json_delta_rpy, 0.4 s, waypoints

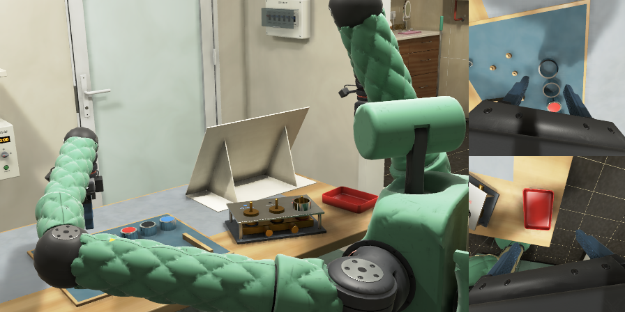R 399 -557 215, 0 0 -100, 9 -100 0, 110. L 881 149 101, 0 0 -100, 74 -68 0, 69. Camera -335 1214 737, 55 -79 -29, -83 -56 -3

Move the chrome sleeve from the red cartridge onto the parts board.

{"right": {"position": {"x": 0.1, "y": -0.4, "z": -0.5}}, "left": {"position": {"x": -39.5, "y": -43.3, "z": 27.4}}}
